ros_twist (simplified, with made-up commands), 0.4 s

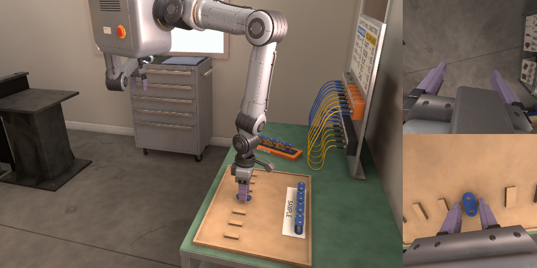R 14 -546 873, 0 0 -100, -90 -43 0, 36. L 361 500 1008, 0 0 -100, 0 -100 0, 94. Base. Camera -777 -1092 1539, 66 63 -41, 68 -73 -2

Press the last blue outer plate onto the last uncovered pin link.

right_twist: {linear: {x: 0.000, y: 0.000, z: 0.000}, angular: {x: 0.00, y: 0.00, z: 0.00}}
right_gripper: {position: 0.000}
left_twist: {linear: {x: 0.000, y: 0.000, z: 0.000}, angular: {x: 0.00, y: 0.00, z: 0.00}}
left_gripper: {position: 0.094}
cmd_vel: {linear: {x: 0.000, y: 0.000}, angular: {z: 0.000}}
